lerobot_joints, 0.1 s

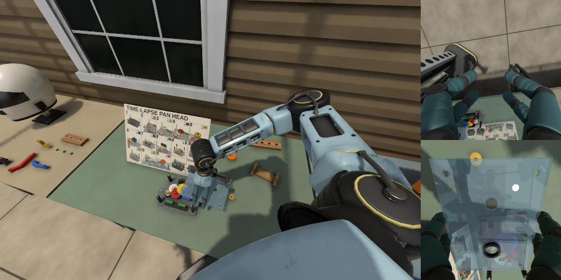R joints 83 49 -111 121 -108 71 127, 359 -156 99, -1 -1 -100, -64 77 -1, 112, tips 18 -71 128, 19 73 127, -19 73 127, -19 -71 128. L joints 96 120 -68 126 -76 113 44, 236 472 371, 0 0 -100, 82 57 0, 40, tips 19 28 131, 19 -28 131, -19 -28 131, -19 27 131. Torso joints 797. Base. Head -30 48. Camera 121 -38 675, 58 -34 -74, -50 -87 0
{"right_j1.pos": 82.9, "right_j2.pos": 48.6, "right_j3.pos": -111.0, "right_j4.pos": 121.5, "right_j5.pos": -108.3, "right_j6.pos": 71.3, "right_j7.pos": 126.9, "right_grip.pos": 100, "right_thumb_x.pos": 18.2, "right_thumb_y.pos": -70.9, "right_thumb_z.pos": 127.8, "right_index_x.pos": 18.6, "right_index_y.pos": 73.0, "right_index_z.pos": 126.9, "right_middle_x.pos": -18.6, "right_middle_y.pos": 73.0, "right_middle_z.pos": 126.8, "right_ring_x.pos": -18.6, "right_ring_y.pos": -71.1, "right_ring_z.pos": 128.1, "left_j1.pos": 95.7, "left_j2.pos": 119.7, "left_j3.pos": -67.6, "left_j4.pos": 126.2, "left_j5.pos": -75.5, "left_j6.pos": 113.3, "left_j7.pos": 43.9, "left_grip.pos": 36, "left_thumb_x.pos": 18.6, "left_thumb_y.pos": 28.1, "left_thumb_z.pos": 131.1, "left_index_x.pos": 18.6, "left_index_y.pos": -28.1, "left_index_z.pos": 131.3, "left_middle_x.pos": -18.6, "left_middle_y.pos": -28.1, "left_middle_z.pos": 131.3, "left_ring_x.pos": -18.6, "left_ring_y.pos": 27.5, "left_ring_z.pos": 131.2, "t1.pos": 796.7, "forward.pos": 0.0, "left.pos": 0.0, "turn_left.pos": 0.0, "pan.pos": -30.0, "tilt.pos": 48.0}

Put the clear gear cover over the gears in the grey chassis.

{"right_j1.pos": 82.7, "right_j2.pos": 36.6, "right_j3.pos": -107.3, "right_j4.pos": 111.4, "right_j5.pos": -103.8, "right_j6.pos": 72.7, "right_j7.pos": 125.9, "right_grip.pos": 100, "right_thumb_x.pos": 18.2, "right_thumb_y.pos": -63.7, "right_thumb_z.pos": 130.6, "right_index_x.pos": 18.6, "right_index_y.pos": 60.5, "right_index_z.pos": 131.7, "right_middle_x.pos": -18.6, "right_middle_y.pos": 59.9, "right_middle_z.pos": 131.7, "right_ring_x.pos": -18.6, "right_ring_y.pos": -57.6, "right_ring_z.pos": 132.8, "left_j1.pos": 95.7, "left_j2.pos": 119.8, "left_j3.pos": -67.7, "left_j4.pos": 126.2, "left_j5.pos": -75.5, "left_j6.pos": 113.2, "left_j7.pos": 43.8, "left_grip.pos": 36, "left_thumb_x.pos": 18.6, "left_thumb_y.pos": 27.8, "left_thumb_z.pos": 131.2, "left_index_x.pos": 18.6, "left_index_y.pos": -28.5, "left_index_z.pos": 131.3, "left_middle_x.pos": -18.6, "left_middle_y.pos": -28.5, "left_middle_z.pos": 131.3, "left_ring_x.pos": -18.6, "left_ring_y.pos": 28.6, "left_ring_z.pos": 131.3, "t1.pos": 797.0, "forward.pos": 0.2, "left.pos": 0.1, "turn_left.pos": 0.0, "pan.pos": -30.0, "tilt.pos": 48.0}
